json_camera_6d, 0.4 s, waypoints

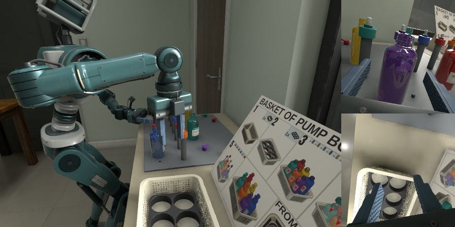R 3 65 538, 5 94 33, 84 -22 49, 48. L -89 20 981, 91 10 -41, -42 32 -85, 84. Base. Camera 1241, -4 -94 -34
{"right": {"position": [0.003, 0.065, 0.538], "rotation": [-0.535, -0.259, 0.804, 0.843, -0.216, 0.492], "gripper": 0.048}, "left": {"position": [-0.089, 0.020, 0.981], "rotation": [-0.043, -0.940, -0.338, -0.417, 0.325, -0.849], "gripper": 0.084}, "base": [0.000, 0.000, 0.000]}

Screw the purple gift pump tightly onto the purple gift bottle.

{"right": {"position": [0.003, 0.033, 0.613], "rotation": [-0.827, -0.153, 0.541, 0.560, -0.299, 0.772], "gripper": 0.048}, "left": {"position": [-0.058, 0.022, 0.967], "rotation": [-0.042, -0.940, -0.339, -0.417, 0.325, -0.849], "gripper": 0.084}, "base": [0.000, 0.000, 0.000]}
